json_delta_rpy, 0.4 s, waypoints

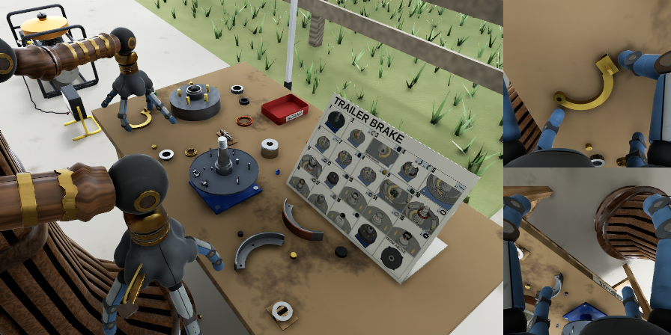R 118 -406 158, 0 0 -100, 1 100 0, 195, tips 0 -110 179, 109 0 179, 0 109 179, -109 0 179. L 382 375 23, 0 0 -100, 82 57 0, 124, tips 0 72 179, 146 0 158, 0 -72 179, -138 0 164. Base. Camera 22 -794 797, 45 60 -66, 81 -59 0

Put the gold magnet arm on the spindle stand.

{"right": {"position": {"x": 0.2, "y": -1.1, "z": 0.2}, "rotation": {"roll": 0.1, "pitch": 0.1, "yaw": 0.5}}, "left": {"position": {"x": 0.0, "y": -0.3, "z": -2.2}, "rotation": {"roll": -0.2, "pitch": 0.0, "yaw": 0.2}, "thumb": {"thumb_x": 0.0, "thumb_y": -0.1, "thumb_z": 0.0}, "index": {"index_x": 0.1, "index_y": 0.0, "index_z": -0.2}, "ring": {"ring_x": -7.3, "ring_y": 0.0, "ring_z": -5.9}}, "base": {"forward": 0.1, "left": 0.2, "turn_left": -0.1}}
